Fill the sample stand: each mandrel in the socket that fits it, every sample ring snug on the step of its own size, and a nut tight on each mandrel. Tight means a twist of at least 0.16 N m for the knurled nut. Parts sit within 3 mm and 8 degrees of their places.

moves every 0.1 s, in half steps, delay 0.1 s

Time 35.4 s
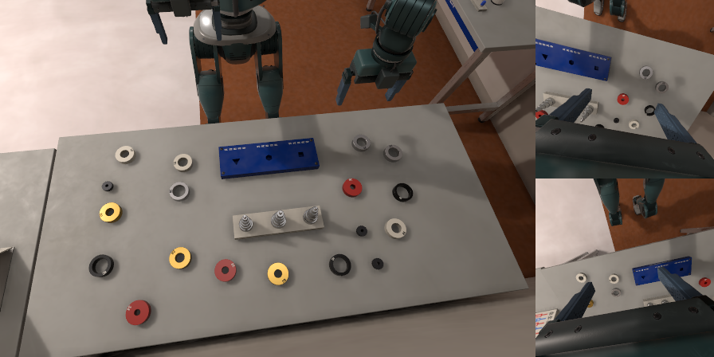C567 R460623383499600500599501511110e387581393 L560637355501600500599499512110e595593421

hold
R500494500 L500494500
R500480500e500482500 L500482500e500482500
R500464500e500464500 L500464500e500464500
R500454500e500456500 L500452500e500456500
R500450500e502456500 L500450500e498456500
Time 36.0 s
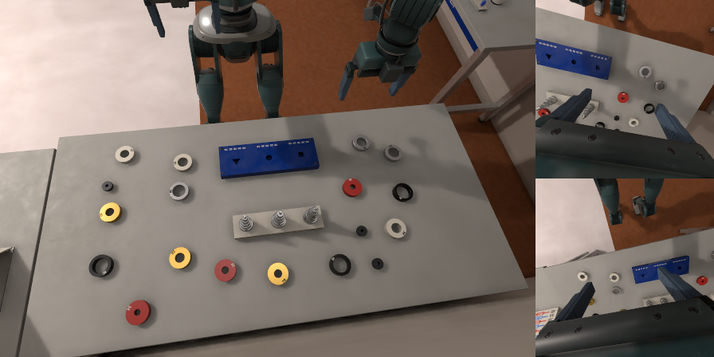C567 R460616383499600500599501511110e387575393 L560630355501600500599499512110e595587421

R500454500e502458500 L500456500e498458500
R500462500e500460500 L500462500e500460500
R500472500e498462498 L500472500e502464500
Re498478498 L500486500e502478500
hold
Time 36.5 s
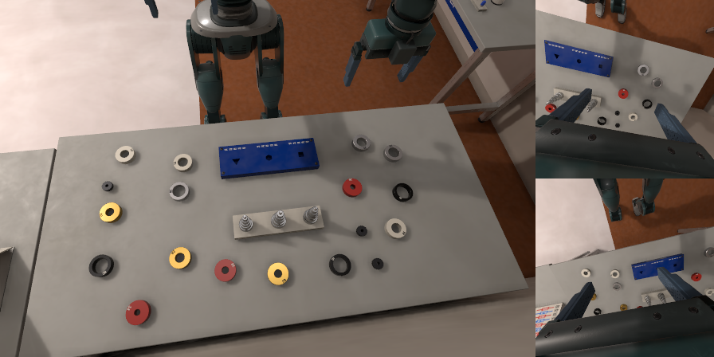C567 R460607383499600500599501512110e387565393 L560621355501600500599499512110e595577421

hold
hold
hold
B501500500
B508503500
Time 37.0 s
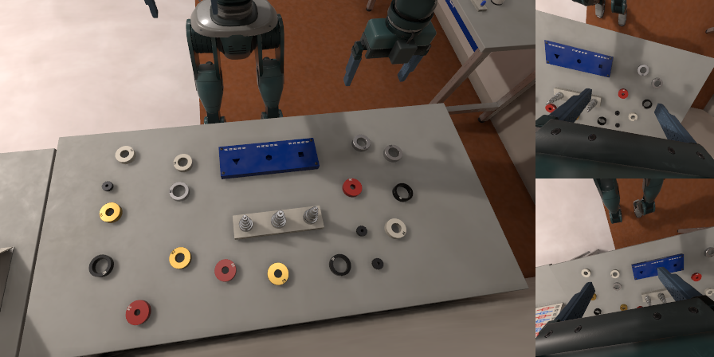C567 R460607383499600500599501511110e387565393 L560621355501600500599499512110e595577421

B520507500
B535512500
B546515499
B552517499
B554518499
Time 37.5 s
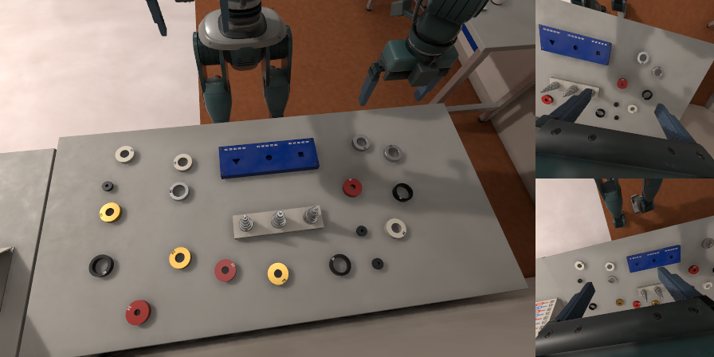C567 R469607365499600500599501511110e396565375 L568621336501600500599499512110e604577403

B551517500
B544515500
B533511500
B519507500
hold
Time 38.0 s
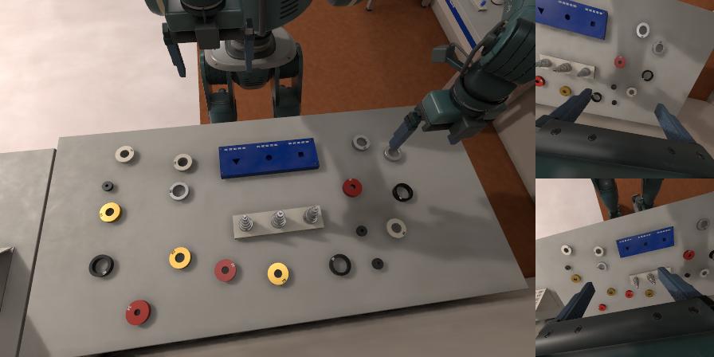C567 R478607344499600500599501511110e406565354 L578622315500600501599500512110e613577382

hold
hold
hold
hold
hold
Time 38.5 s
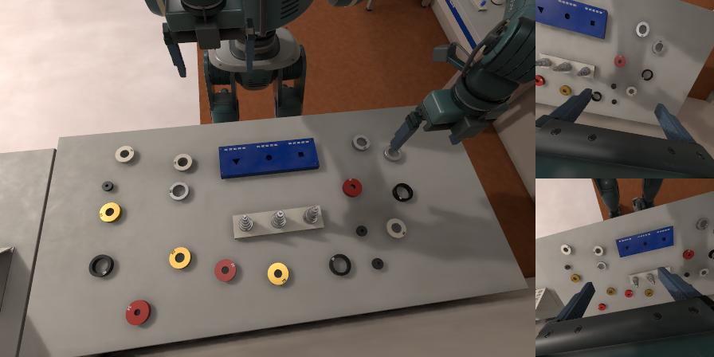C567 R478607345499600500599501511110e405565355 L578621316501600500599499512110e613577383

hold
hold
hold
E500504
E499518
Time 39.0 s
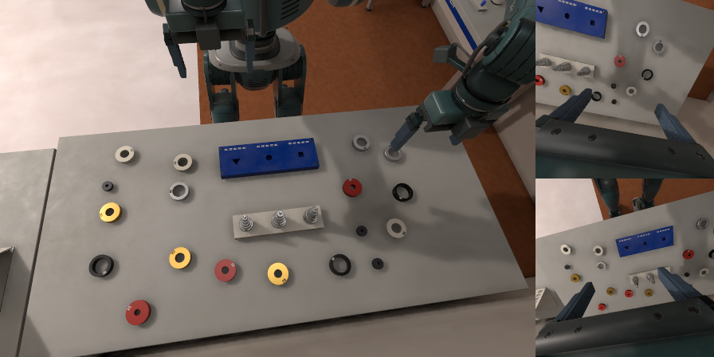C567 R478607345499600500599501511110e406565355 L578621316501600500599499512110e613577382

E497533
E497536
hold
hold
hold
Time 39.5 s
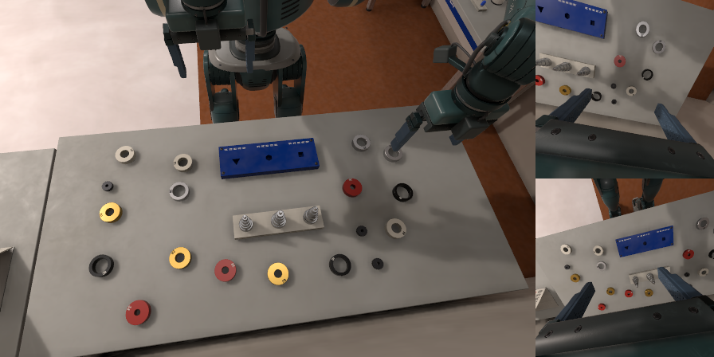C567 R478607345499600500599501511110e406565355 L578621316501600500599499512110e613577382

hold
hold
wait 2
R500500500500546500460 L500500500500454500460
R500500500500592500460 L500500500500408500460
R500500500500608500460e499470522 L500500500500392500460e498488504
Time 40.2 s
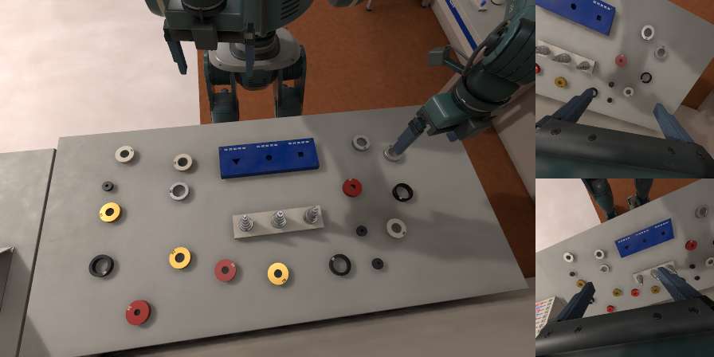C567 R478607345499600500597501477100e405563356 L578621316501600500590499545097e613577382

R500500500500610500460 L500500500500390500467
R500500500500610500460 L498500500500390500500
R500500500500610500468e503470525 L500500500500390500500e496488503
R500500500500610500500 L500500500500390500500
R500500502500610500500 L500500500500390500500
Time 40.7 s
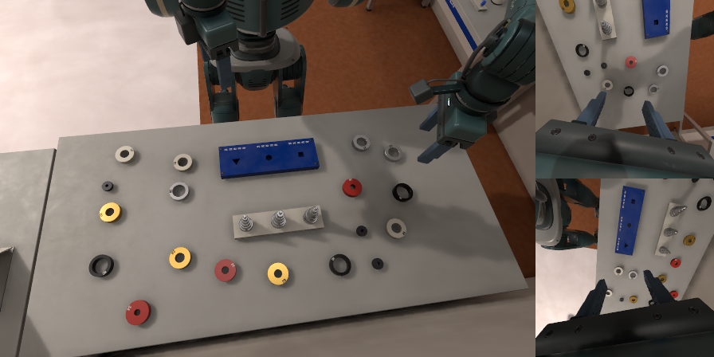C567 R478607345499600500529500404055e406555362 L578621316501600500506500600064e612573383

R500500500500610500500e507468527 L500500500500390500500e496486503
R498502498500602500500 L496504500500398500500
R491514493500568498500 L484512496498432502500
R481532488502532496500 L471526488496468503500
R468552478505520495500 L452544480496480503500
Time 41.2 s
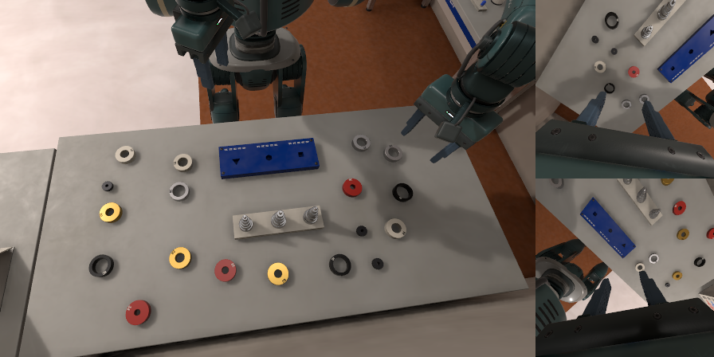C567 R476610343501600501457501410050e405552367 L575624315500600498437501578064e611572383

R457568471507522493500 L436556476493476505500
R452576466507524493500e456542497 L427564473491474507500e474508467
R452578464507526493500e458542499 L425566471491474507500
R452578466507526491500e460548497 L425566471491474507500
R452580466507526491500e454562496 L425568471491474505500
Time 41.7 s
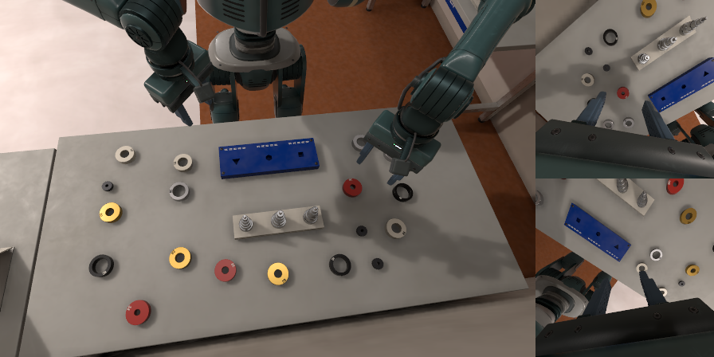C567 R464631335509599507438511423050e393564365 L555641307496599491420502561064e603575372

R452580464505524493500e458568495 L427570473491476505500
R452580464505522493500e460572497 L429572473493478505500
R454580464505522493500e466570500 L435574474491476507500
R454582466505522493500e473560503 L441576475491472507500
R457586469507524493500e477560503 L456572481491470507500
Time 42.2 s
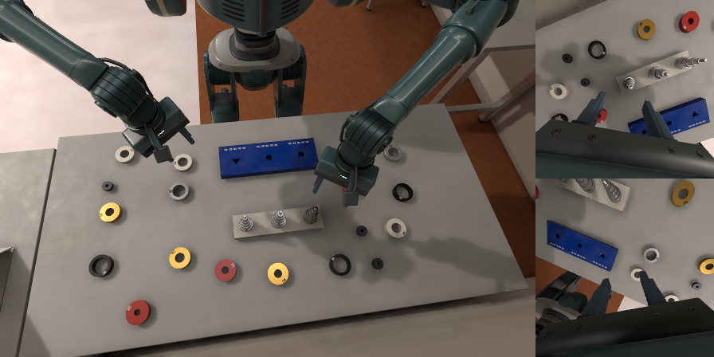C567 R450654325518598510424520439050e383582365 L537662300494598482408502540064e590582361

R465586472507528493500e484556500 L473564489489472507500
R478584481507530491500e490546499 L489550495491478505500
R489580489507530491500 L496538498496486503500
R497582496507528491500e499546494 L500522498
R500582498505524493500e498544496
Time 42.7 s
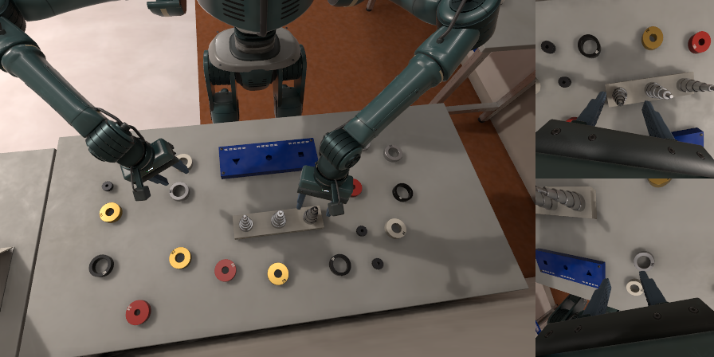C567 R445677321529595511412531463050e381596364 L533674298494597475403500523064e586587357

R502566498503520494500
R502544500502512496500
R502522500502506498500
hold
hold
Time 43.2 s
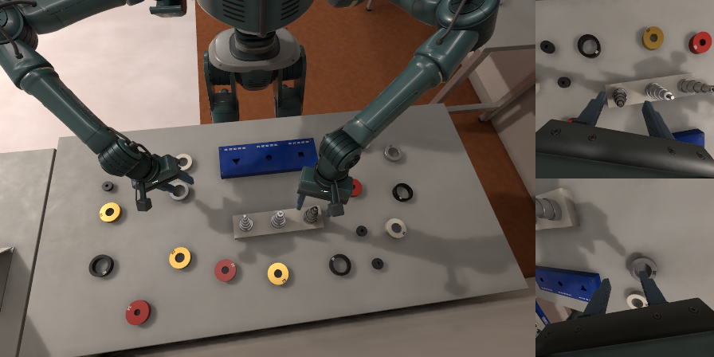C567 R445688321533594510410534473050e381601363 L533674298494597475403500524064e586587357

hold
hold
R503500508 L506518503500498500490
R506502517 L510540503
R507502513 L508558503
L506564499e501550492
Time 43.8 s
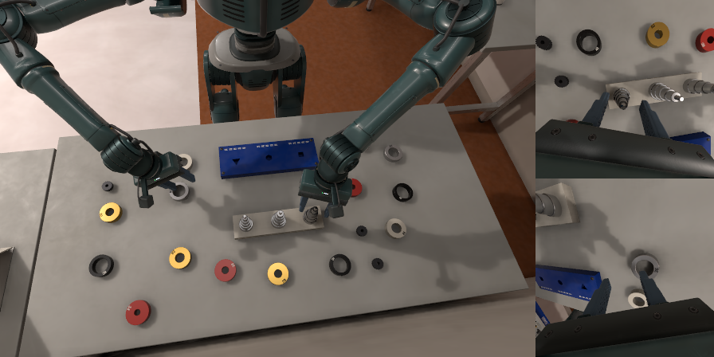C567 R446688323533594510410534473050e381601363 L534682298494597475403500523054e586591357

R500500502 L504558498e503550494
L502544500
L500522502
hold
hold
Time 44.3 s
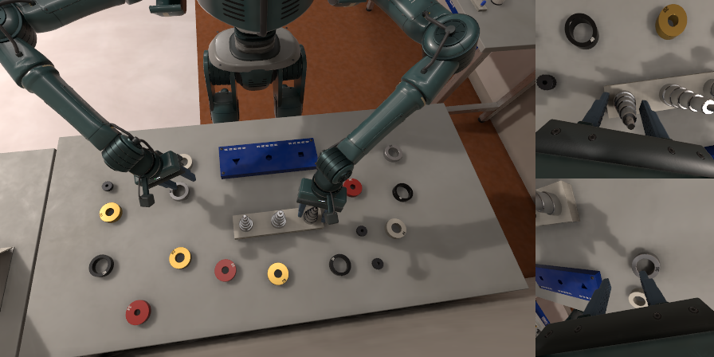C567 R446688324533594510410534473050e381600363 L535691299494597475403500523054e586599356

L500498498500500500467
hold
L498500500
hold
hold
hold
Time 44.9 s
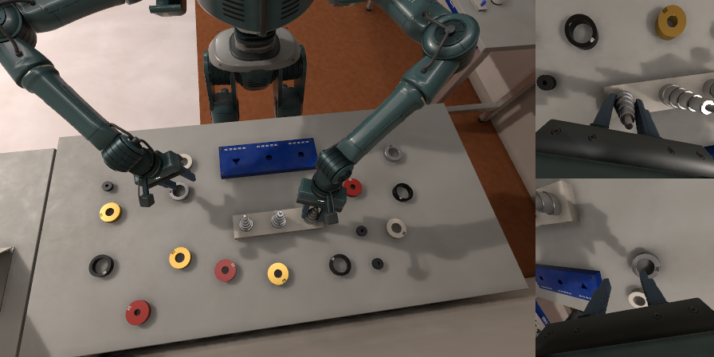C567 R446688323533594510410534473050e381600363 L535691298494597475403500523033e586599355

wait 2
L502482500
L498462502
L485438508498500500500
L469428524
L449434540
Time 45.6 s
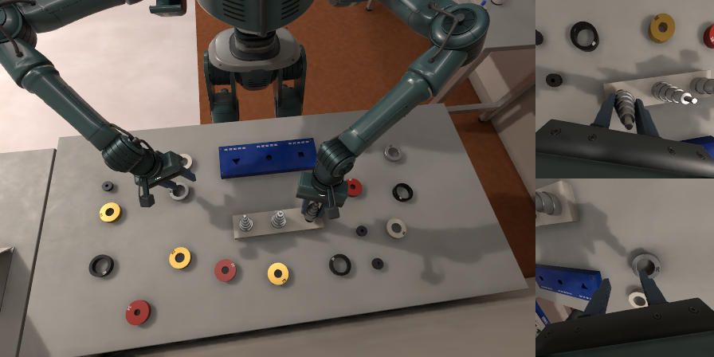C567 R446688323533594510410534473050e381600363 L532680301494597475403500523033e587592357

L430452550
L417466550
L414474544e445476485
L409476533e434484482
L406480527e431490484
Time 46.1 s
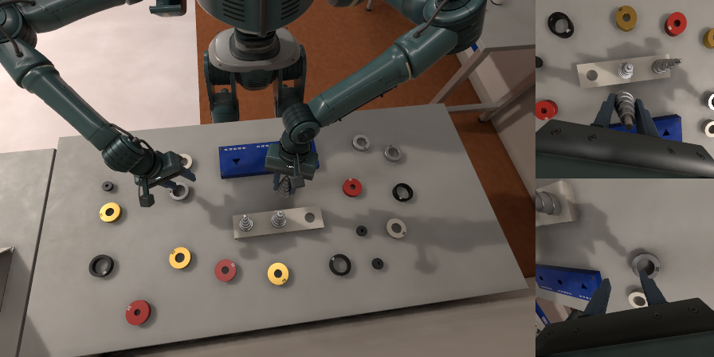C567 R446688323533594510410534473050e381600363 L510671313495597475403500523033e575584354

L403482519e423494485
L402484514
L402486510
L402488508
L407488505
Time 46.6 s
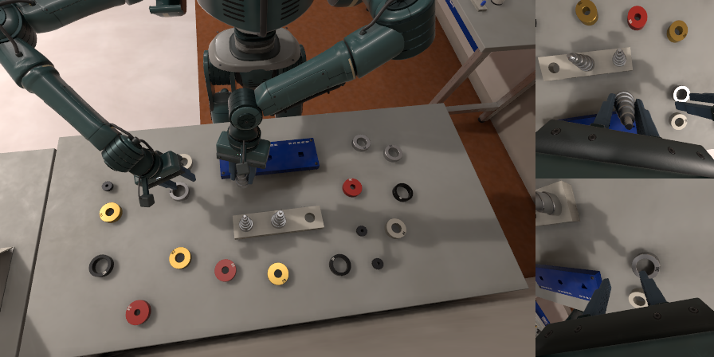C567 R446688323533594510410534473050e381600363 L482668317494597475403500523033e553585351

L415490504
L435492502
L457494503
L480496502
hold
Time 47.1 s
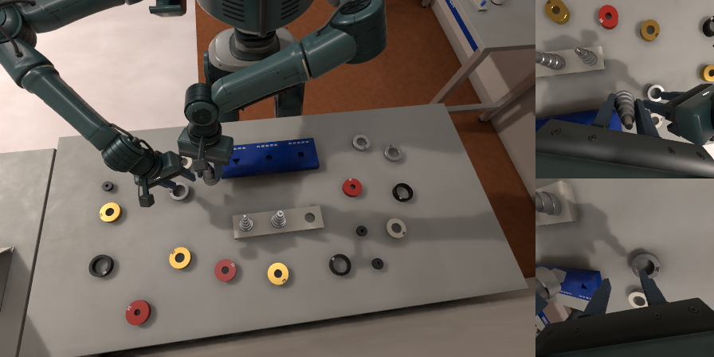C567 R446688323533594510410534473050e381600363 L467667318494597475403500523033e539588351

hold
R500500500
L500496500
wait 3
L505500509500508500500
L510504519500514500500
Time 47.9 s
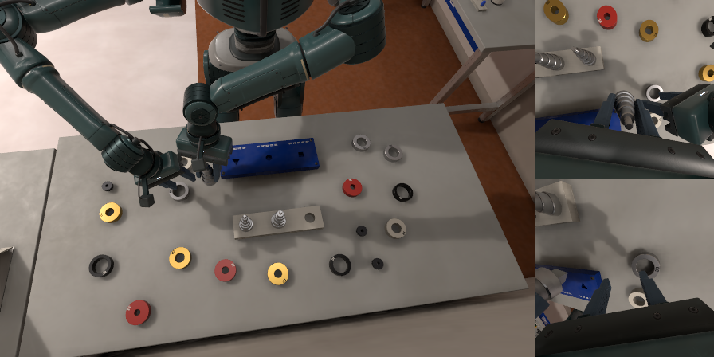C567 R446688323533594510410534473050e381600363 L467667319493597475403500525033e540588351

L517506528500522500500
L520508535500530500500
L522510539500534500500
L522512539500534500500
L520510537500534500500
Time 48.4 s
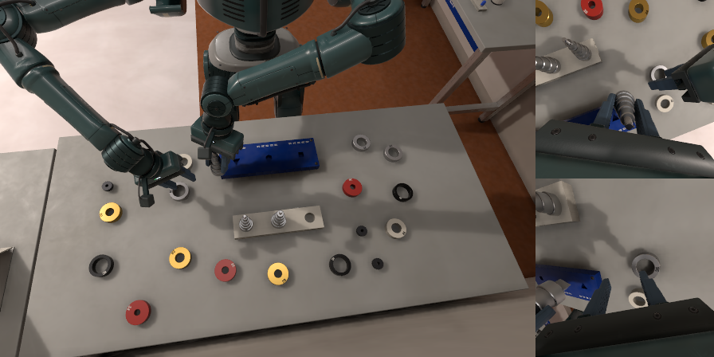C567 R446688323533594510410534473050e381600363 L472670328487597477414500550033e549587350

L518510534500536500500e528496499
L516508532500536502500e526500499
L517508530500534500500e528502499
L517508530500534500500e528504499
L517510530500536500500e522502501
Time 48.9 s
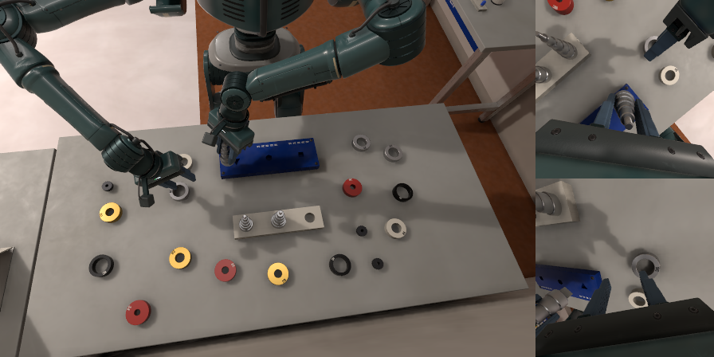C567 R446688323533594510410534473050e381600363 L477674336480597483435500576033e557588350

L517514530500534500500
L515518528500532500500
L512528522502522500500
L508536513502510500500
L505532507500504500500
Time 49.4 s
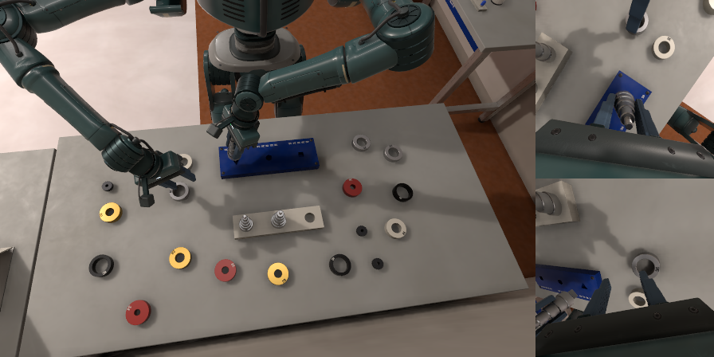C567 R446688323533594510410534473050e381600363 L480680342477597489455500589033e560590350

L502522502
L500510502
hold
L500496500
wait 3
L498504500
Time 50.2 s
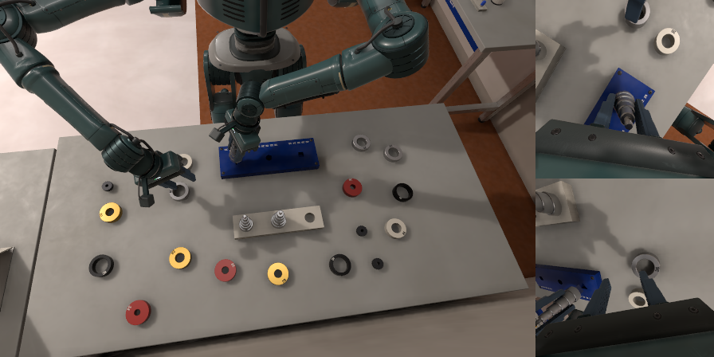C567 R446688323533594510410534473050e381600363 L481684343477597489456500590033e560594349

L496510502
L496510502
L500506502
L502504500
L500504500
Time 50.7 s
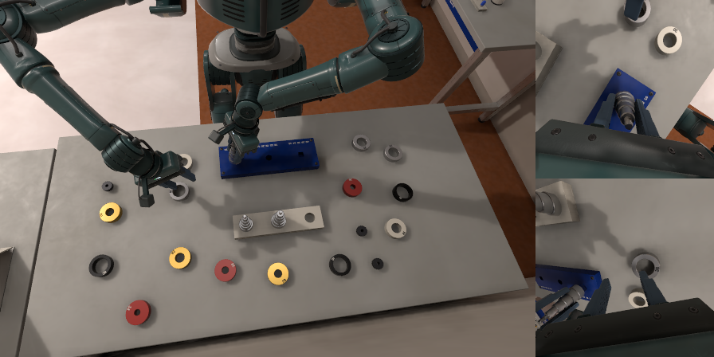C567 R446688323533594510410534473050e381600363 L480687343477597489456500590033e559596349

L500504500
L500504500
hold
hold
hold
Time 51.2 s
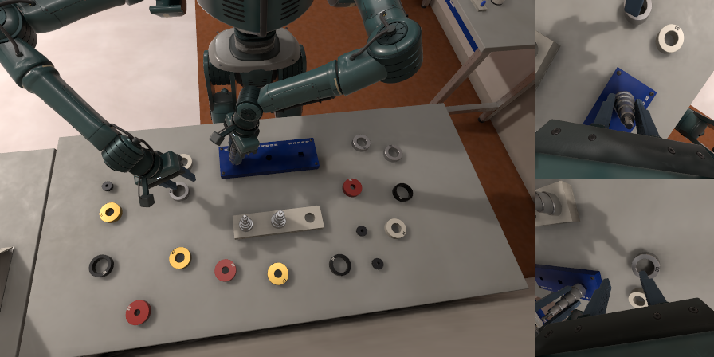C567 R446688323533594510410534473050e381600363 L480688343477597489456500590033e559597349

hold
L500502500
L500506500
L500508500
L500508500
L500510500
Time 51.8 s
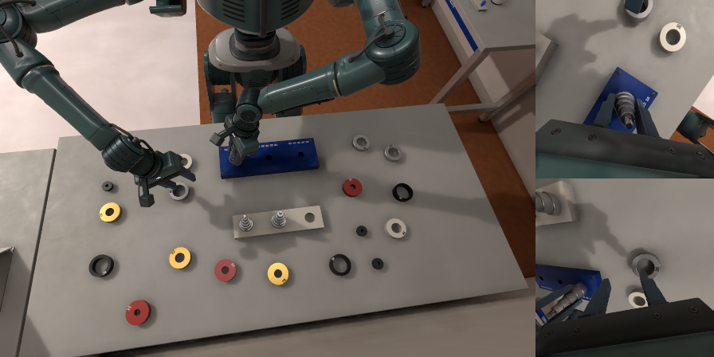C567 R446688323533594510410534473050e381600363 L480690343477597489456500590033e558598349

L500508500
L500504500
hold
hold
L500498500
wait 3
L500500500500500500512
